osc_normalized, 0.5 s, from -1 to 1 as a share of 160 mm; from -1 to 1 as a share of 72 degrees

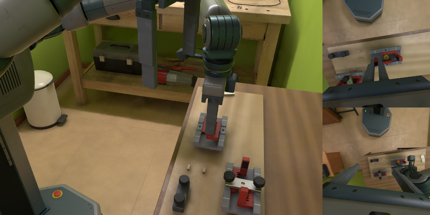R 596 89 351, 0 0 -100, 0 100 0, 128. L 624 254 96, 0 0 -100, -28 96 0, 13. Base. Camera 836 -337 608, -42 69 -59, 85 52 -1

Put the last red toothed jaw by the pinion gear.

[0.000, 0.000, 0.000, 0.000, 0.000, 0.000, -1.00, 0.006, 0.002, -0.021, 0.000, 0.000, 0.000, 1.00, 0.000, 0.000, 0.000]
